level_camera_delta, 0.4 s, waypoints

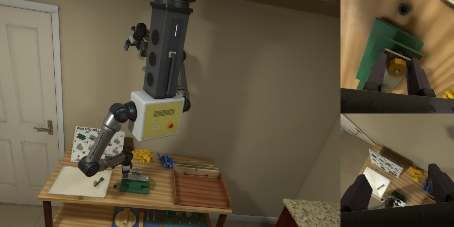R -234 318 1738, -36 81 46, 75 -4 66, 94. L -160 1195 1391, 0 100 0, -30 0 95, 36. Base. Camera 1315, 7 42 91, 99 -16 0

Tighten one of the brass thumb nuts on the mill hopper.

R500500500 L500500500500386500500 B500500500
